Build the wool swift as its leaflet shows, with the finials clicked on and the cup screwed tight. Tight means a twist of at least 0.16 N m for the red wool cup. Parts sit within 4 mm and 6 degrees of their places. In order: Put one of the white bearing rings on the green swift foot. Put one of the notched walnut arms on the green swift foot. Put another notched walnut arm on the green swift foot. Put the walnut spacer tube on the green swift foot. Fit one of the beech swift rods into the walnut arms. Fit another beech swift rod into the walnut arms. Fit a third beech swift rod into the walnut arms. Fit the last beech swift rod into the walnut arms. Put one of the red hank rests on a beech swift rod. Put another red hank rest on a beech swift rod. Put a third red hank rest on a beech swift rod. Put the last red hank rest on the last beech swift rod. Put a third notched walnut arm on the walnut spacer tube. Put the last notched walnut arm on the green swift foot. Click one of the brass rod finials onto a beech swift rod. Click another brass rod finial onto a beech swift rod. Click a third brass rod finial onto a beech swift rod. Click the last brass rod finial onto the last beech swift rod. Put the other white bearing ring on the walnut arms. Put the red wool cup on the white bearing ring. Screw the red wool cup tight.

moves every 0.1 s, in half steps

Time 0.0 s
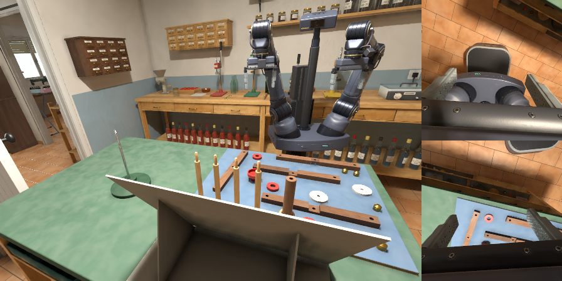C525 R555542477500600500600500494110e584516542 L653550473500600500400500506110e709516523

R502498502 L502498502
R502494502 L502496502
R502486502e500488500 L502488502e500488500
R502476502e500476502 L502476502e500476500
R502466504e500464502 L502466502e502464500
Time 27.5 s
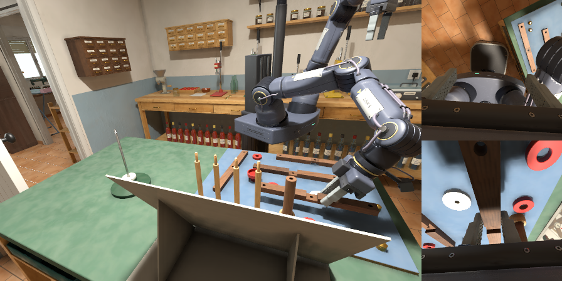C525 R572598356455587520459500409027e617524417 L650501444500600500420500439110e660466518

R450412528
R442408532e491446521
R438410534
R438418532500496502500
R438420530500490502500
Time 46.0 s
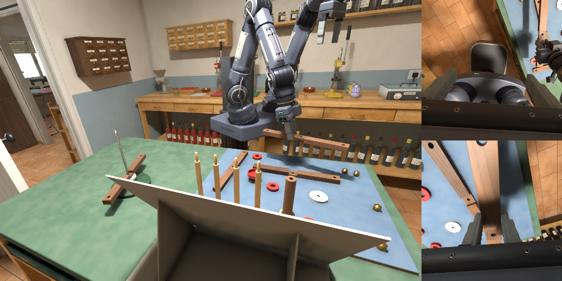C525 R573580420520596482569499573027e551466481 L615501458500600500420500440110e625467532

R403448487500558502500e492492561
R399452485500560502500e506500552
R395454485500560500500e519506541
R395456485500558500500
R395458487498558502500
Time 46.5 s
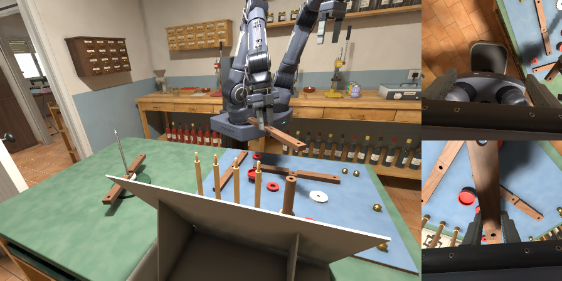C525 R549569417510597476595498531027e552466493 L616501458500600500420500440110e625467532

R391462487498560502500
R389468490500560502500
R385468490500560502500
R387468490500558502500
R389468490500558502500
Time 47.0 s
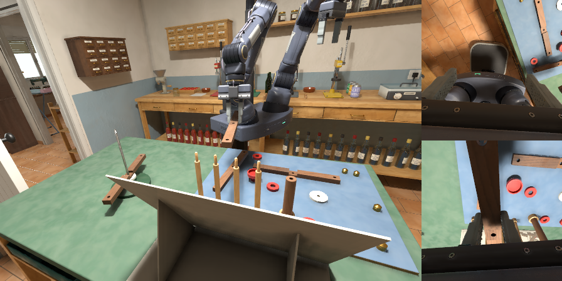C525 R519560414495597475597499476027e559468487 L616501458500600500420500440110e625467532

R391470491500558502500
R391472491498560502500
R389476492498560500500
R391478491500558500500
R397478491500556502500
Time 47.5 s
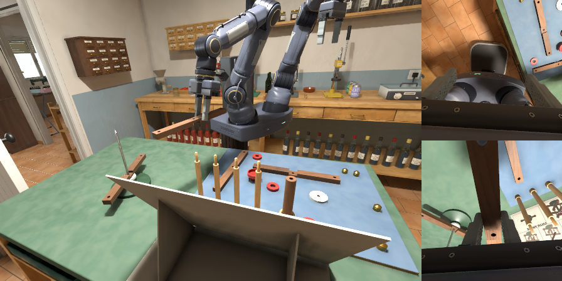C525 R486553411481597484565500424027e556471468 L615501458500600500420500440110e625467532

R395480491498556502500
R395482493498556500500
R391484495500558500500
R391488493500556502500
R391488493498552502500e431534429
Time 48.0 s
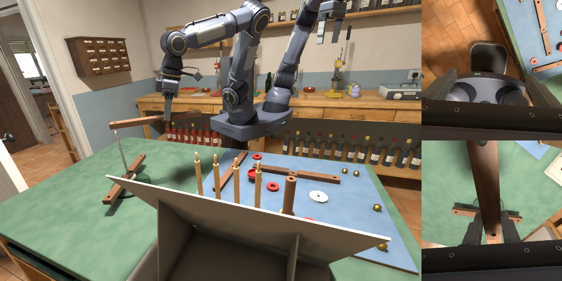C525 R460550408476597495522500402027e541476448 L615501458500600500420500440110e625467532

R391488493498546502500
R393492493498534502500
R393496495498522502500
R404502497498510500500
R416508496
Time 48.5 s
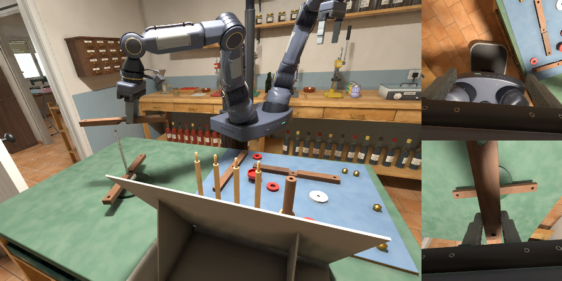C525 R431549406475597501493500400027e518486434 L615501458500600500420500440110e625467532

R442514496500500502500
R464516498
R484510501
hold
hold
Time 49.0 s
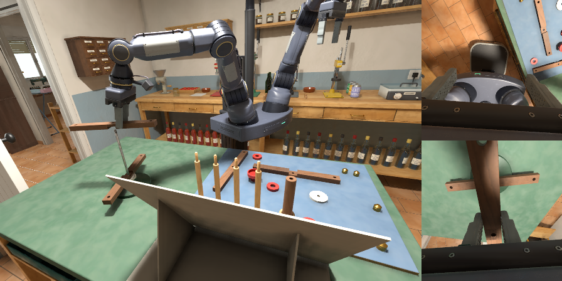C525 R421552405475597502493500400027e510491431 L615501458500600500420500440110e625467532

hold
hold
hold
R502496504
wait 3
R502500504
R504504502500498502500e508504493
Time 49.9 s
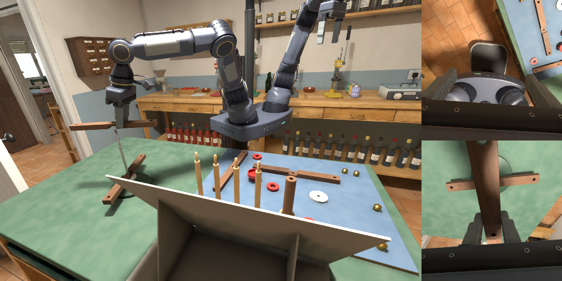C525 R422552405475597502493500400027e510491431 L615501458500600500420500440110e625467532

R504508502e507506491
R502508502
R500508504
R500508506
R500508504
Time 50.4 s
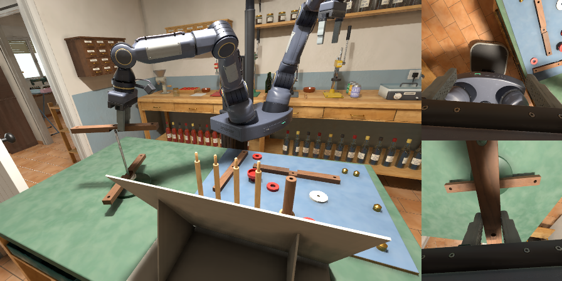C525 R422555405474597502494500400027e511492430 L615501458500600500420500440110e625467532

R502508504
R502510504
R500510504
R500496504500500500500
hold
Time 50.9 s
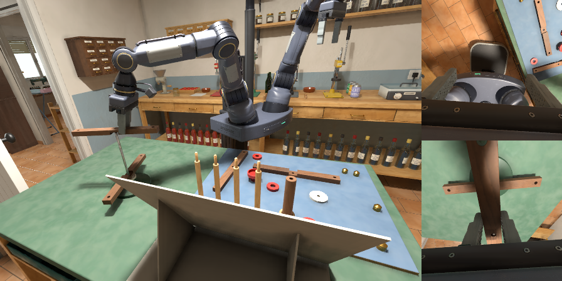C525 R422557405474596501494500400027e511492430 L615501458500600500420500440110e625467532

hold
hold
hold
hold
R500488504500500498500
R500478504
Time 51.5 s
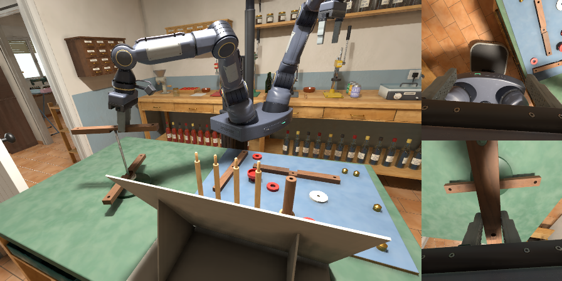C525 R422556405474597501494500400027e511492430 L615501458500600500420500440110e625467532

R500472504
R502476506
R502484504
hold
hold
hold
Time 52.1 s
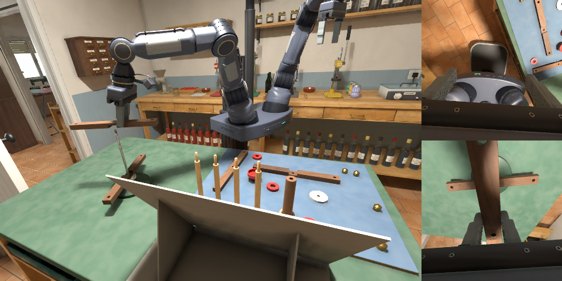C525 R422551405474597501494500400027e511491432 L615501458500600500420500440110e625467532

R500500504
R500504502500502502500
R500506500
R500506500
R500506502
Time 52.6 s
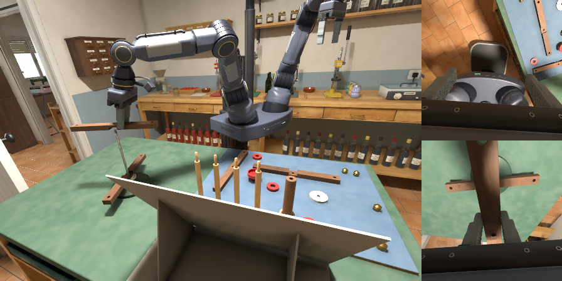C525 R422553405474596502493500400027e511491431 L615501458500600500420500440110e625467532

R500506502
R500508502
R500508502
R500508504
R500508504
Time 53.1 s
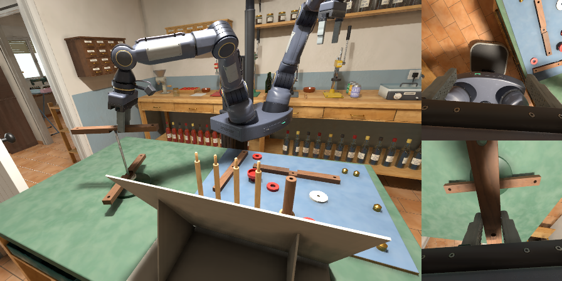C525 R422556405474596502493500400027e511492430 L615501458500600500420500440110e625467532

R500508504
R500506502
R500506502
R500508502
R500508502
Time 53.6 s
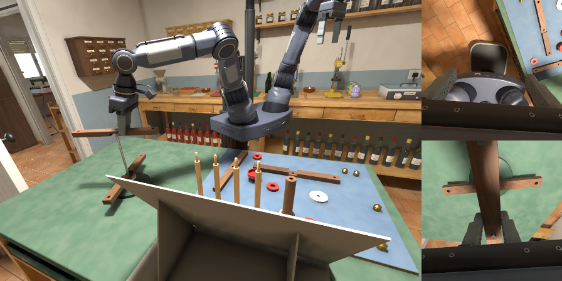C525 R422559404474596502493500400027e511493430 L615501458500600500420500440110e625467532

R500506504
R500504504
hold
hold
hold
R500512504
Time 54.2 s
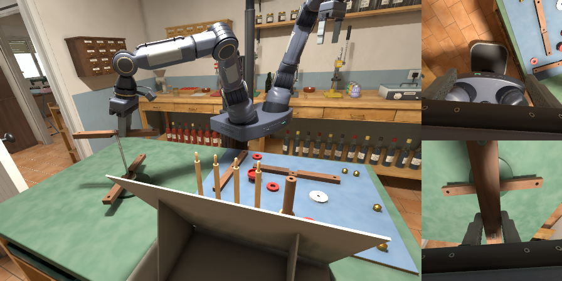C525 R422560405474596502493500400027e511493429 L615501458500600500420500440110e625467532

R500530502
R500544502
R500556502e499524482
R500566504e498530478
R502576504
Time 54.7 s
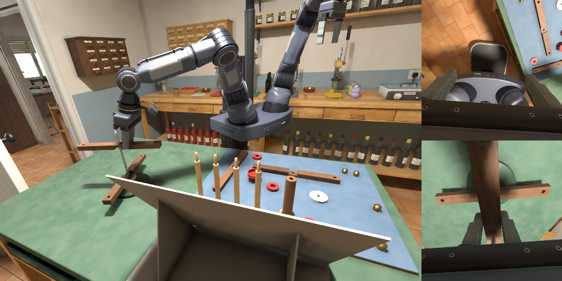C525 R422572404474596502493500400027e510498425 L615501458500600500420500440110e625467532

R502578502
R500576500
R498566500
R500554500
R500538502
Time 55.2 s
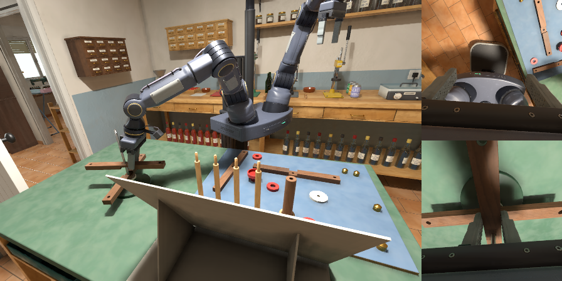C525 R422592404474596502493500400027e508507421 L615501458500600500420500440110e625467532

R500526502
R500512502
hold
hold
R502498502
R504500504498500502500
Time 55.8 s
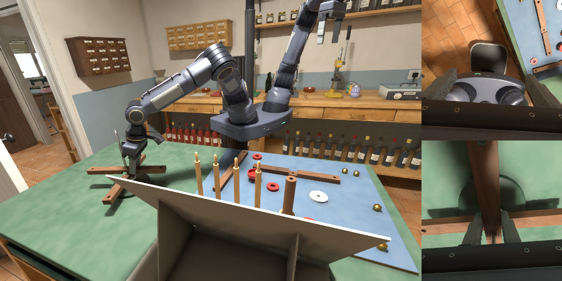C525 R422597404474596502493500400027e507508420 L615501458500600500420500440110e625467532

R504504504
R504506504500500502500
R504508504
R504508504
R504510504
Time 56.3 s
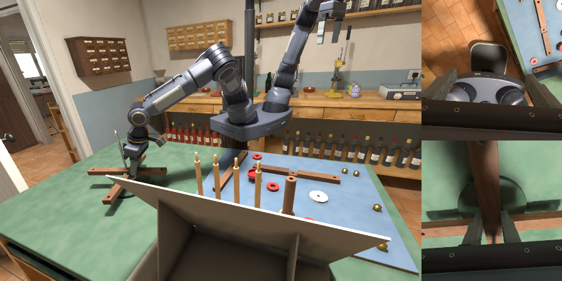C525 R422599405471596501493499400027e508509420 L615501458500600500420500440110e625467532

R504510504
R504510504
R504508504e500510494
R502496502500500500500e498500500
R504494504500500498500e496496504
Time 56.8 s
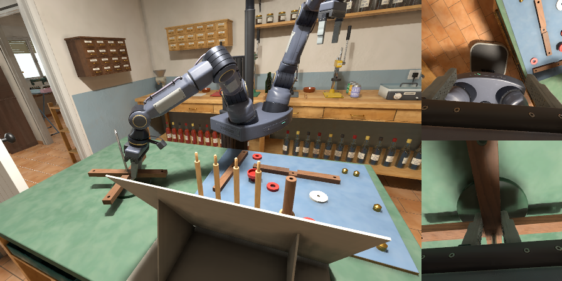C525 R422601405471596502493500400027e508510419 L615501458500600500420500440110e625467532

R504494504
hold
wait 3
R504500504
R504502504
R504506504500500498500
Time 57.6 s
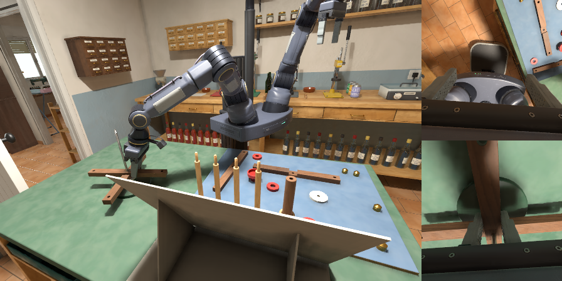C525 R422601405471596501493499400027e508510419 L615501458500600500420500440110e625467532

R504506504
R502504502
hold
hold
R502498504500500500515
R502498504500500500514
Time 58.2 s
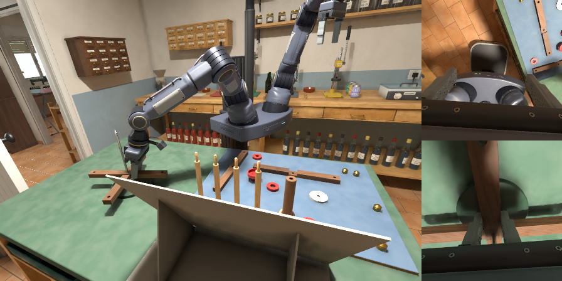C525 R422602405472596501493499400027e507510419 L615501458500600500420500440110e625467532

hold
hold
hold
R500498502
hold
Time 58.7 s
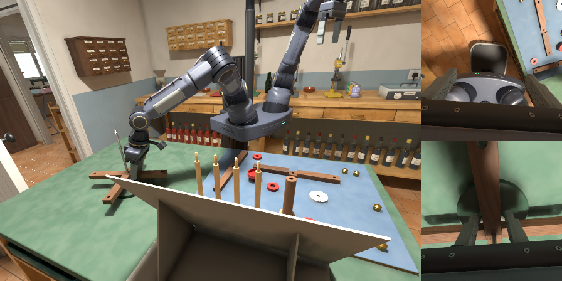C525 R422602405472596501493500400041e507510419 L615501458500600500420500439110e625467532

R502488504
R506470504
R520450501500496498500
R536436498500492498500
R556432492500482494500
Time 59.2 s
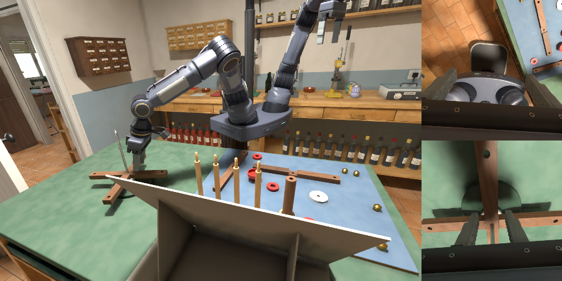C525 R428591404473596500498499400041e511503422 L615501458500600500420500440110e625467532

R573434487501466490503
R581442484503454486500
R579456483503448484500e519448541
R577464483505444484500
R575468483509442483500
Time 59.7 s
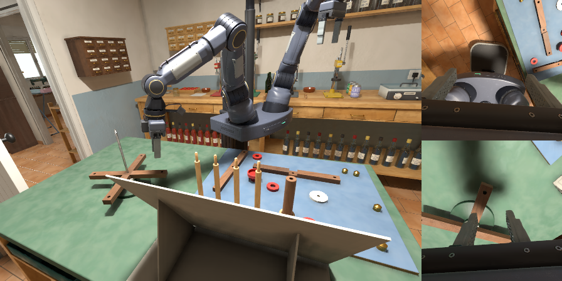C525 R450578398488599494544500410044e519486434 L615501458500600500420500440110e625467532

R575470485509442483500
R577472487511444485500
R579476485513444487500
R577478483513444487500
R575480485513444489500
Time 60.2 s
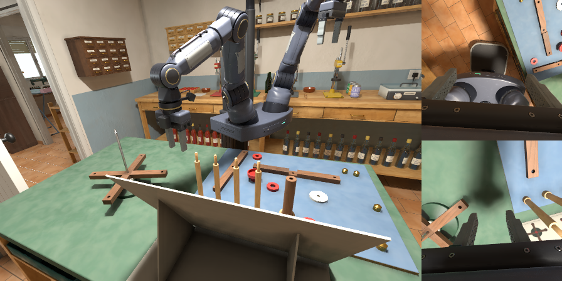C525 R471572393502600503584500446044e521480440 L615501458500600500420500440110e625467532

R573480487515444491500e522500498
R575480487516442493500
R573484485516444495500
R573486485518444497500
R573484483518442499500
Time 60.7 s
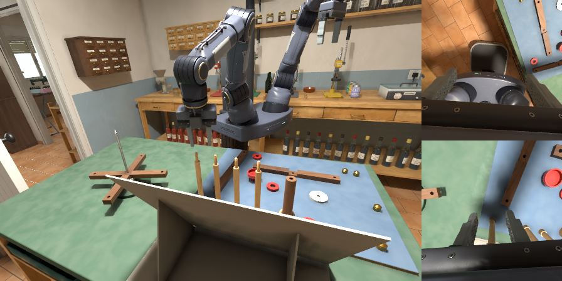C525 R491567388500598521600500498044e527481440 L615501458500600500420500440110e625467532

R571486483518442501500
R569488483516446503500
R571490481516444505500
R569490481517442507500e549518485
R567492479517444509500
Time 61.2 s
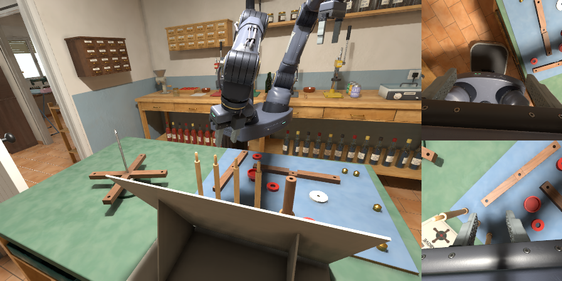C525 R510565382481593532586500550044e538484437 L615501458500600500420500440110e625467532

R565492478515444509500
R564494476513444511500
R564496474511444513500
R570498469509442513500
R570498469509444515500
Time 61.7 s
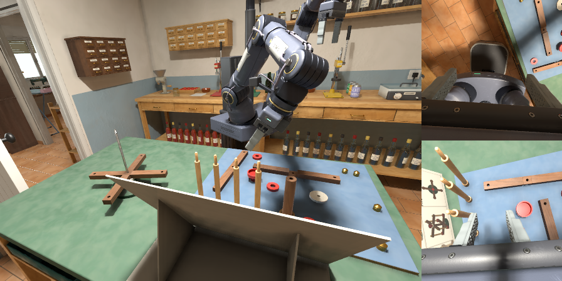C525 R526564375457587526552500585044e551489435 L615501458500600500420500440110e625467532

R566500469507444516500
R564504468505444516500
R562508466501444518500e557520510
R564514462499444518500e557522514
R563522460499448516500
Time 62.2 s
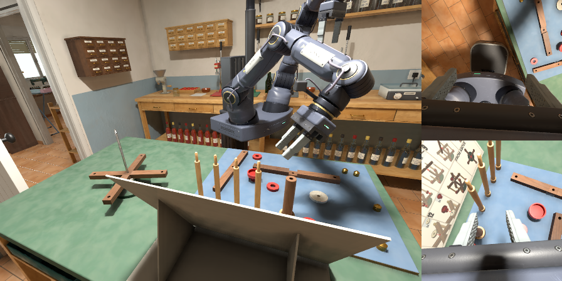C525 R544566365436577500501500600044e566494437 L615501458500600500420500440110e625467532

R565530455499452514500
R551540458497462510500
R528548466496476506500
R506546478498486504500
R491536487
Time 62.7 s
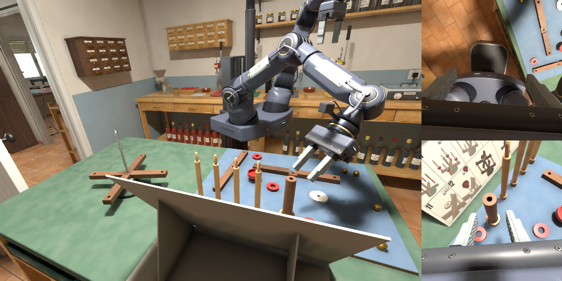C525 R555578354432570479470500595044e574504435 L616501458500600500420500440110e625467532

R488520495
hold
R498500502
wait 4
R498496502
hold
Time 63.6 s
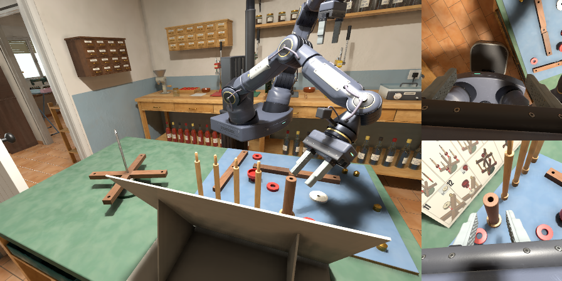C525 R554580353432570479470500596044e573505434 L616501458500600500420500440110e625467532

R498498502
hold
hold
R482510499
R466520496
R460520495500498498500
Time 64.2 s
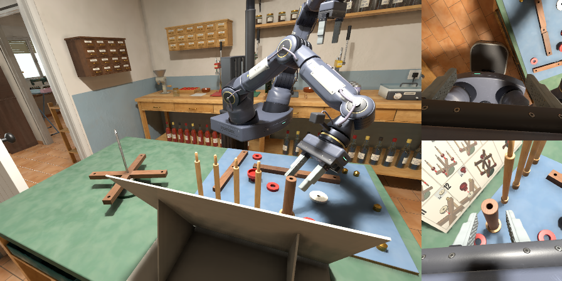C525 R549583352432570479470500596044e572505433 L615501458500600500420500440110e625467532

R466516494
R480508497500500500500
hold
R500498502
R500498504500500500460
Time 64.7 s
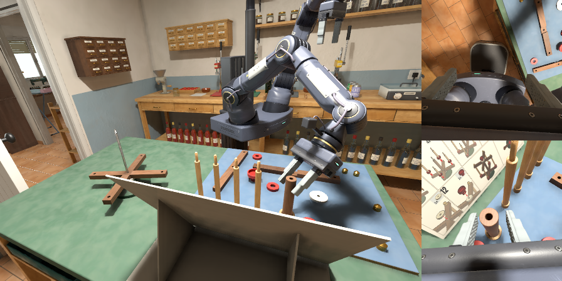C525 R545585351433571479470500595044e571506431 L616501458500600500420500440110e625467532

R500498504500500500460
R500498502500500500460
R500498502500500500464
hold
hold
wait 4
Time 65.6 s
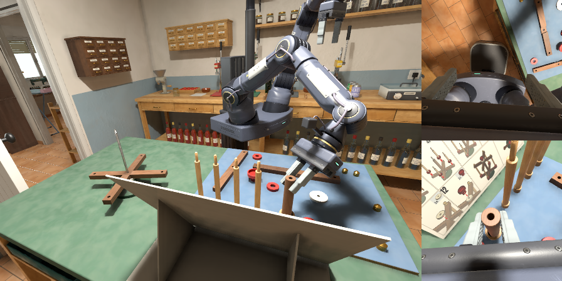C525 R545585351433571479470500595025e571506431 L615501458500600500420500440110e625467532

R500480502
R500462502
R498452504
R496454506
R485456515
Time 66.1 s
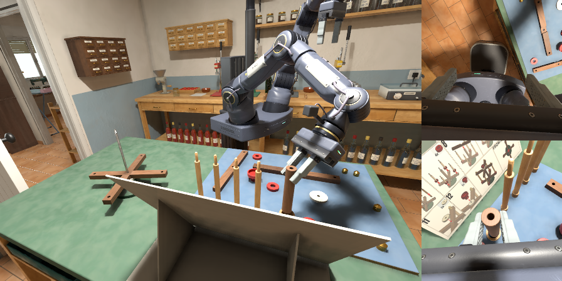C525 R545578351433571479470500595025e569501433 L615501458500600500420500440110e625467532

R470458526
R449454542e480448535
R433452551500502500500
R424450555500506500500
R420452556500510500500
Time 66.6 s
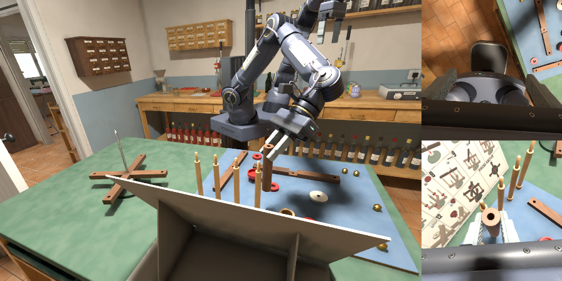C525 R530564362432571480471500596025e561486443 L615501458500600500420500440110e625467532

R419456554500512502500
R417458550500512502500
R415460548500512500500
R413460548500514500500
R411458546500514500500e454472527
